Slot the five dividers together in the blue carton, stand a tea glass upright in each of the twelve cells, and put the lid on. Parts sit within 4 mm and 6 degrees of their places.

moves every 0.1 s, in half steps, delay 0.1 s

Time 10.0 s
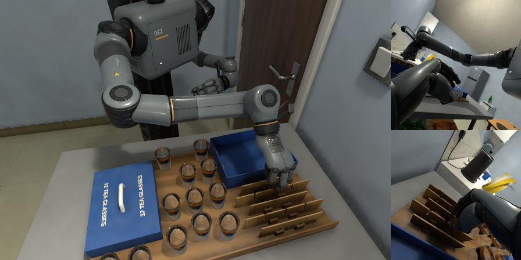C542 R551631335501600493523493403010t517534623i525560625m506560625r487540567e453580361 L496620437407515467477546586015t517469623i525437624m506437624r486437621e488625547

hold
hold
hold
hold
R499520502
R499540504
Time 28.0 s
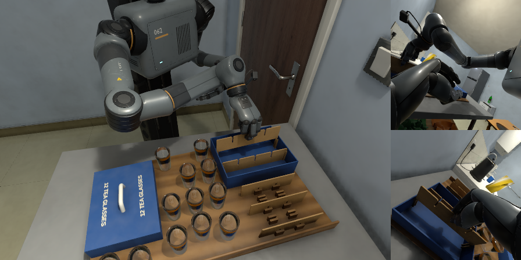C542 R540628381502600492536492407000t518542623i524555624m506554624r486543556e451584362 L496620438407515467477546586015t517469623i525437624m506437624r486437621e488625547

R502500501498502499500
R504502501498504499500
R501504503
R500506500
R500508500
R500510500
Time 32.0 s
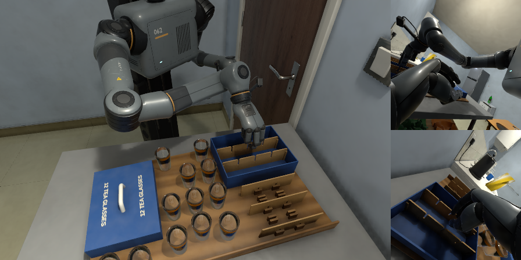C542 R543630370501600494531495405011t517533624i525561625m506561625r487540567e450582361 L496620438407515467477546585015t517469623i525437624m506437624r486437621e488624547

R524498394506508500500e496484494
R525500396506510500500e505486498
R520506409504508500500
R515512435503506499500
R508512462
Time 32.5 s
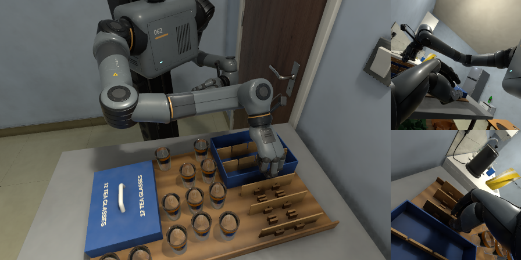C542 R548631344499600500524500403011t517533624i525561625m506561625r487540567e451579360 L496620437407515467477546586015t517469623i525437624m506437624r486437621e488624547

R503506486
hold
hold
R500500500
hold
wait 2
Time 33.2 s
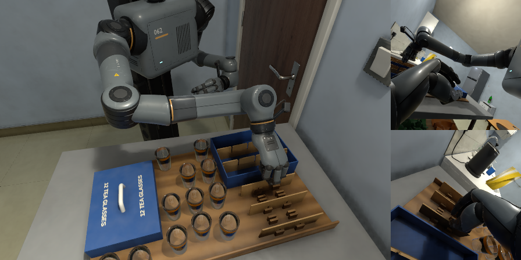C542 R549632342500600500523500403011t517533624i525561625m506561625r487540567e452580360 L496620437407515467477546586015t517469623i525437624m506437624r486437621e488624547

hold
hold
R502498501
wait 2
R499500502
hold
R500504500
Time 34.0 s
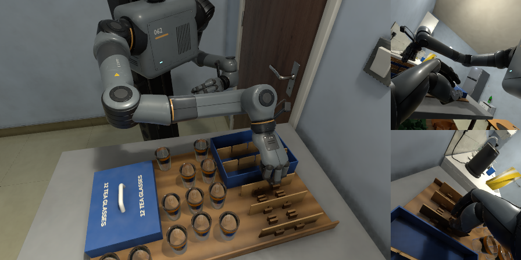C542 R549632343500600500523500403011t517533624i525561625m506561625r487540567e452579361 L496620438407515467477546586015t517469623i525437624m506437624r486437621e488624547

R500522500
R500540500
R500542500
R500536500
R500520500
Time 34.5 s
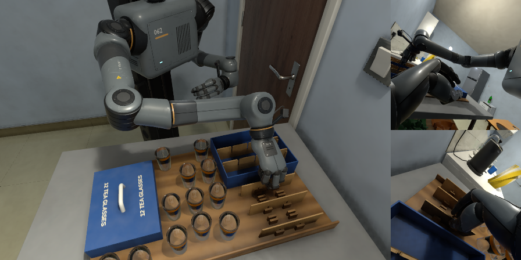C542 R549640342500600500523500403011t517533624i525561625m506561625r487540567e452583362 L496620437407515467477546586015t517469623i525437624m506437624r486437621e488624547

hold
hold
Rt499503500i500497500m500497500
Rt499505500i499495500m500495500
Rt500505500i499494500m500495500
Rt500505500i499494500m500495500
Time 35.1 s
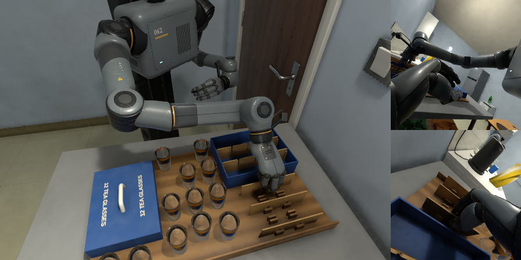C542 R549641342500600500523500403004t517536624i524557625m506557625r487540567e452584362 L496620437407515467477546586015t517469623i525437624m506437624r486437621e488624547

Rt500505500i500495500m500495500
Rt502514495i499493497m500494497r500500499
Rt504527487i499487494m500489493r500500497
R500494500t506537479i499482490m500484489
R499482502t506535480r500500497
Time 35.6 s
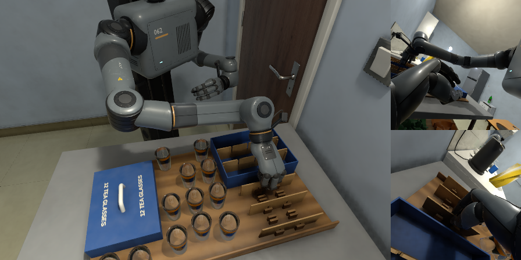C542 R549641343500600500523500403000t517540624i524554625m506554624r487540565e452584362 L496620438407515467477546586015t517469623i525437624m506437624r486437621e488624547

R499456502t506535481i498480491m500482490r500500497
R499432502i498480491r500500497e495466490
R500414504500496500500r500500497
R499414508500488500500
R501446520502472501500i498480490r500501497
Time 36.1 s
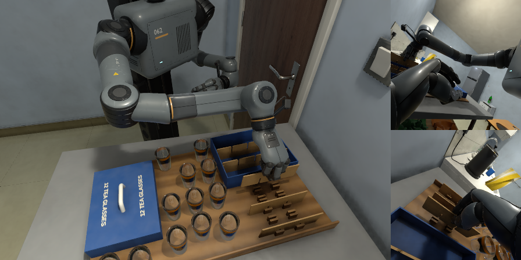C542 R549627343500600499525499403000t516541623i524554625m506554624r487540561e451578360 L496620437407515467477546586015t517469623i525437624m506437624r486437621e488624547

R504480527502458501500
R506500534500452500500
R506502534500450500500r500501499e475490492
R504502534500450500500
R505502536500450500500
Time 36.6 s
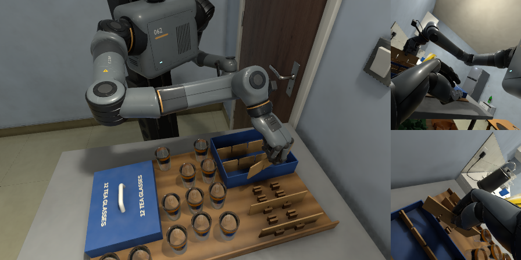C542 R550620351500600500559500419000t516541623i524554625m506554624r487541558e445574358 L496620437407515467477546586015t517469623i525437624m506437624r486437621e488625547

R505502536500452500500
R504502534501452498500
R504502534503450499500
R505502532502450501500
R506502534500452500500e494488498
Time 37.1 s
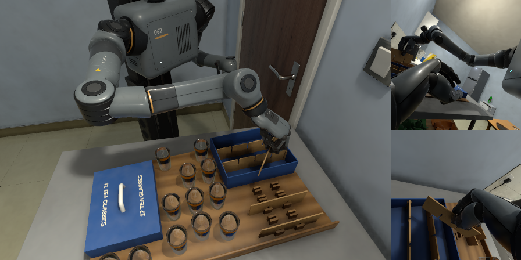C542 R552621361500600500592500460000t516541623i524554625m506554624r487542557e439573357 L496620437407515467477546586015t517469623i525437624m506437624r486437621e488625547

R505502536500452500500e501486498
R506502534500450500500e503490499
R504502534500450500500e504492500
R504502534500452500500e513492501
R505502532500454500500
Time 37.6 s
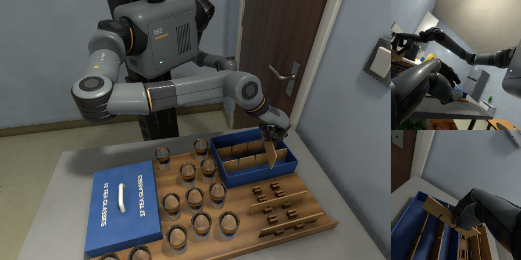C542 R553621371500600499600500507000t516541623i524554625m506554624r487542557e441570356 L496620437407515467477546586015t517469623i525437624m506437624r486437621e488624547

R505502526502464501500
R504500519503474499500
R501500509500486500500
hold
hold
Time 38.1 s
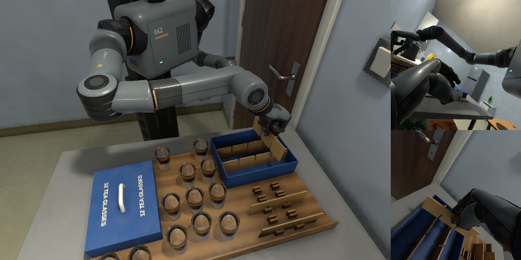C542 R554622376500600500595500532000t516541623i524554625m506554624r487542557e443570357 L496620437407515467477546586015t517469623i525437624m506437624r486437621e488624547

hold
Rt509534481m500483490r500501499
Rt510534481
hold
hold
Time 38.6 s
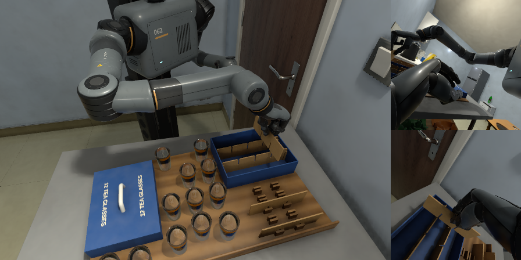C542 R554622376500600500595500532000t518541623i524554625m506553624r486543556e443570357 L496620437407515467477546586015t517469623i525437624m506437624r486437621e488624547

Rt507534481i498479490
Rt506534481m500485491
hold
hold
hold
R504502500500498494500
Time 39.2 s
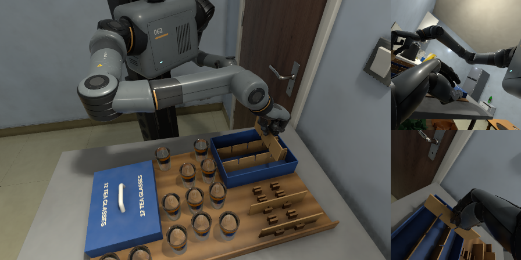C542 R554622376500600500595500532000t518541623i524555625m506553624r486543556e443570357 L496620437407515467477546586015t517469623i525437624m506437624r486437621e488624547

R509504499498494489500
R508504501498494489500
R506504502500494489500
R504506500
R503508499
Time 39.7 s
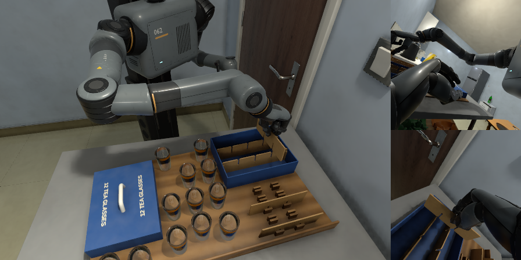C542 R556623376509600499593492536000t518541623i524555625m506553624r486543556e442572357 L496620437407515467477546586015t517469623i525437624m506437624r486437621e488624547

R499512502
R499512502
R499510504
R498508506
R499508504
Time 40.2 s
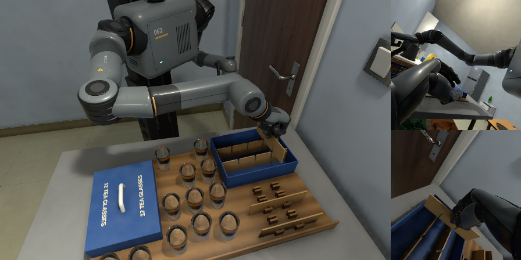C542 R556626377509600499593492536000t518541623i524555625m506553624r486543556e442574357 L496620437407515467477546586015t517469623i525437624m506437624r486437621e488624547

R500510500502500501500
R501512496504500500500
R501512496506500500500
R502510494506500502500
R501506496504500501500
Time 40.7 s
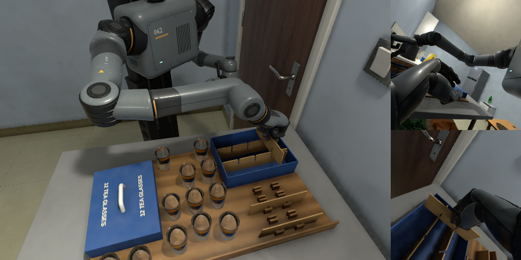C542 R556629377509600502593491536000t518541623i524555625m506553624r486543556e442575357 L496620437407515467477546586015t517469623i525437624m506437624r486437621e488624547

R501504498502500501500
hold
hold
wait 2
R497508501
R497520501
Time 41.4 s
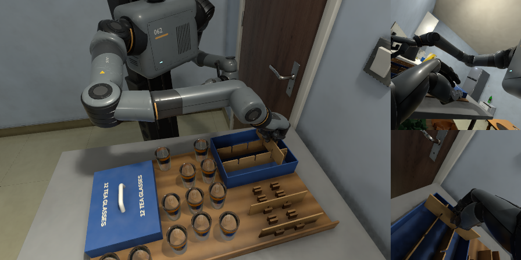C542 R557630376508600504593491536000t518541623i524555625m506553624r486543556e443576358 L496620437407515467477546586015t517469623i525437624m506437624r486437621e488624547

R499526502501502503500
R500528500
R500528500500500500500
R500528500
R500522500
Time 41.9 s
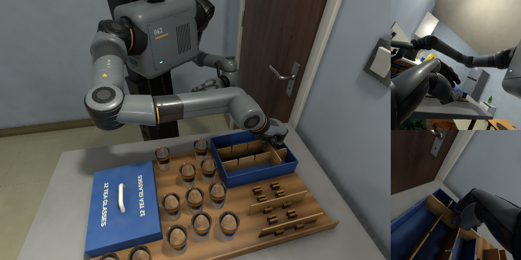C542 R556637376507600505593492535000t518541623i524555625m506553624r486543556e443579359 L496620437407515467477546586015t517469623i525437624m506437624r486437621e488624547

R500516500e502500501
R500508500
hold
hold
hold
hold
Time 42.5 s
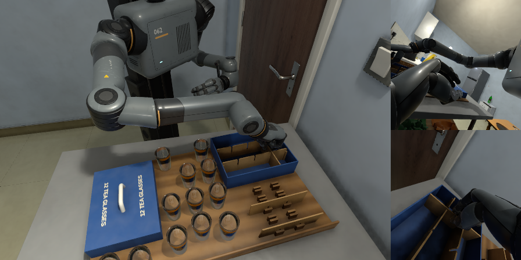C542 R556640376507600505593492535000t518541623i524555625m506553624r486543556e443579359 L496620437407515467477546586015t517469623i525437624m506437624r486437621e488624547

Rt504518493i499489496m500492496
Rt499500500i500499500m500499500
Rt500499500i500501500m500501500
R500502500t500499500i500501500m500502500
Rt500499499i500502499m500502499
Rt500498499i500503499m500503499
Rt500495500i501506499m500505500r500499504
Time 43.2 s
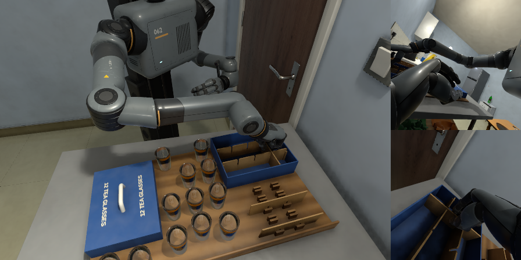C542 R556640376507600505593492535002t518538623i524557625m506555624r486543556e443579359 L496620438407515467477546586015t517469623i525437624m506437624r486437621e488624547

Rt499495500i500504500r500499505
Rm500503501r500499505
Rt499499500i500499500r500499505
R500484500i500499500r500499505
R500456500r500499504
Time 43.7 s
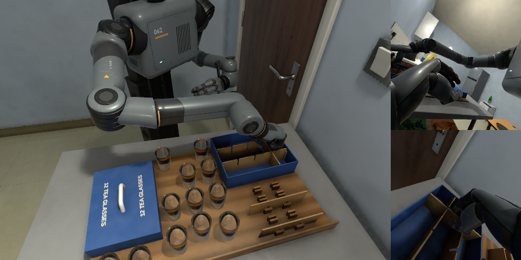C542 R556639376507600505593492535011t517533623i525561625m506560625r487541564e443579358 L496620437407515467477546586015t517469623i525437624m506437624r486437621e488624547

R500444489500510500500
R496454471499530502500
R496472455501544503500
R496490449501552503500
R497500447501552503500
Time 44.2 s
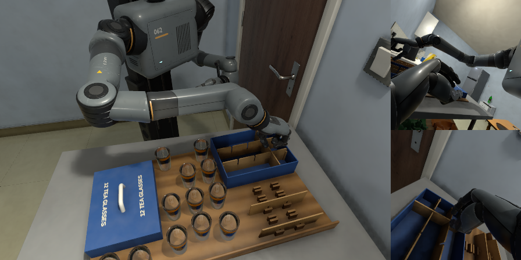C542 R556629367506600503600494505011t517533623i525561625m506560625r487540566e439575357 L496620438407515467477546586015t517469623i525437624m506437624r486437621e488624547

R499502448501552503500
R499502448501554503500
R496500449499552502500
R496500449499552502500e510506502
R497502447501552503500
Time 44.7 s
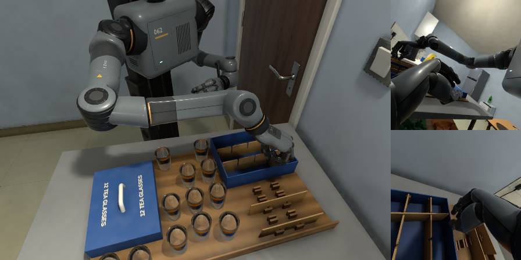C542 R554630353505600501590496456011t517533623i525561625m506560625r487540566e439579358 L496620438407515467477546586015t517469623i525437624m506437624r486437621e488624547

R499502448501552503500
R499502448500554504500
R498500450500552504500
R498500450499552504500
R497500447499552504500
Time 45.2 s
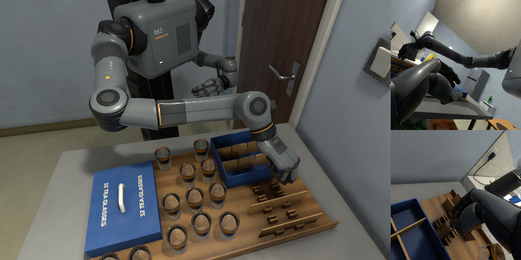C542 R554630338502600500557499418011t517533623i525561625m506560625r487540566e447581360 L496620438407515467477546586015t517469623i525437624m506437624r486437621e488625547

R497502447501552503500e541496510
R498504456501544503500
R500510468499532502500
R499512480499520502500
hold
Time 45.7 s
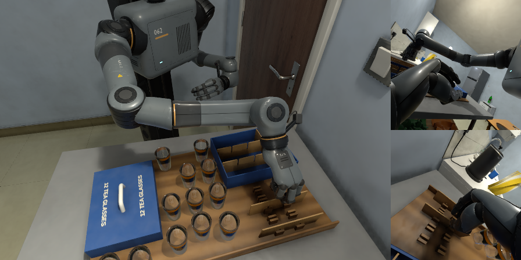C542 R553632327500600500524500403011t517533623i525561625m506560625r487540566e456581362 L496620437407515467477546586015t517469623i525437624m506437624r486437621e488625547

hold
hold
hold
hold
R500522500
R499542497500502500500
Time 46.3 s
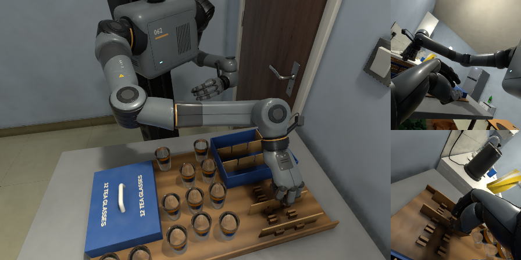C542 R553634327500600500524500403011t517533623i525561625m506560625r487540566e456582363 L496620438407515467477546586015t517469623i525437624m506437624r486437621e488625547

R501544498
R502536501
R499520502
hold
hold
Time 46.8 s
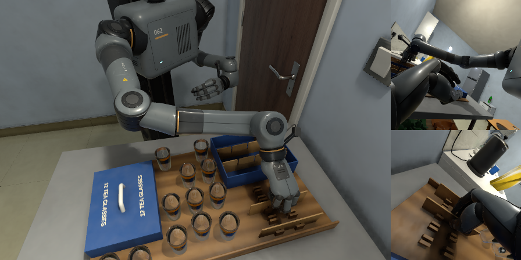C542 R553641327500600500523500403011t517533623i525561625m506560625r487540566e457585364 L496620437407515467477546586015t517469623i525437624m506437624r486437621e488625547

hold
Rt500502500i500497500m500497500
Rt500504500i500495500m500495500
R500500500i500495500m500495500
Rt500504500i499495500m500495500
Rt500504500i499495500m500495500
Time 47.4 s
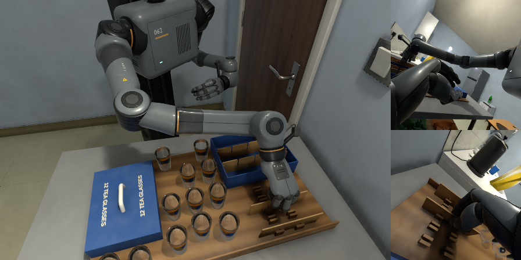C542 R553641327500600500523500403003t517536623i524556625m506555625r487540566e456585364 L496620438407515467477546586015t517469623i525437624m506437624r486437621e488625547

Rt500501500i500497500m500499500
Rt502513495i500494497m500494496r500500499
Rt504526488i499487494m500488492r500500497
Rt505535481i499483491m500483489
Rt505533482r500500497
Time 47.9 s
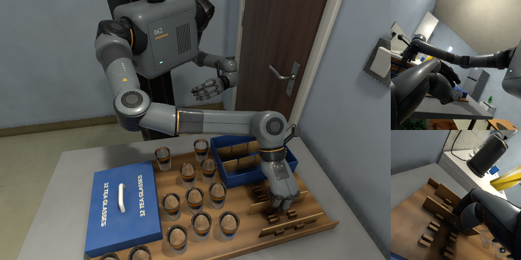C542 R553641327500600500523500403000t517539623i524553624m506553624r487540564e456585364 L496620437407515467477546586015t517469623i525437624m506437624r486437621e488625547

Ri499482491m500483490r500500497
R500492500
R500482500m500482490r500500497
R499456502
R499430502500498500500r500501497e496468488
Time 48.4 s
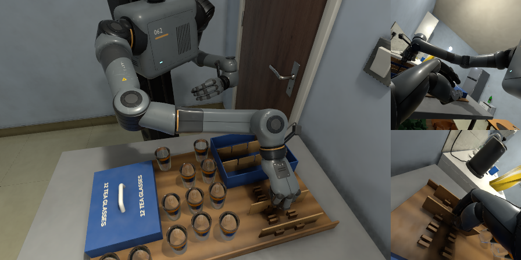C542 R553637327500600500523500403000t516540622i524553624m506553624r487540560e456584363 L496620437407515467477546586015t517469623i525437624m506437624r486437621e488625547

R498414506500494500500e489460485
R496414511500488500500e489464485
R492444527500474500500r500501499e472478485
R490480541500458500500e456492485
R488500547500452500500e451498487
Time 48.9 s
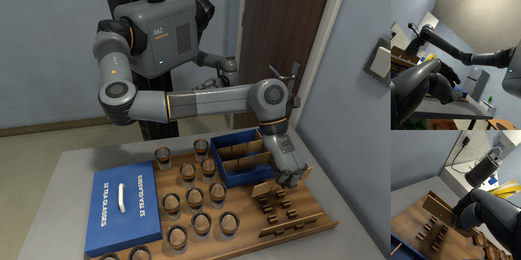C542 R551620333500600500542499409000t516540622i524553624m506553624r487542557e449576359 L496620438407515467477546586015t517469623i525437624m506437624r486437621e488625547

R488502547500450500500
R488504547502450501500
R488504547502450501500
R488504547500450500500
R488504547500452500500
